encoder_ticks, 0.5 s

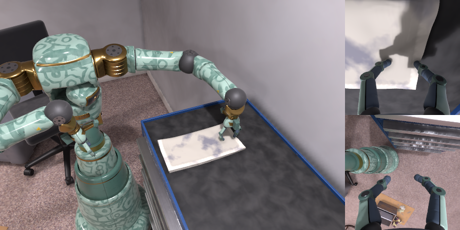R joints 87 27 -73 116 93 -90 79, 319 20 1052, -5 26 -97, 99 17 0, 36, tips 0 -24 97, 0 23 97. L joints 77 77 -75 72 -93 88 83, 368 481 976, 0 0 -100, 2 100 0, 34, tips 0 23 96, 0 -22 97. Torso joints 412. Camera 904 80 1646, -71 25 -66, 35 94 -2
3035,2355,1213,3365,3110,1026,2942,36,0,-24,97,0,23,97,2927,2930,1194,2868,987,3046,2995,34,0,23,96,0,-22,97,412

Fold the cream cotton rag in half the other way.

3035,2354,1213,3364,3110,1026,2942,37,0,-24,97,0,24,97,2924,2928,1193,2866,987,3042,2994,0,0,-4,85,0,14,77,412
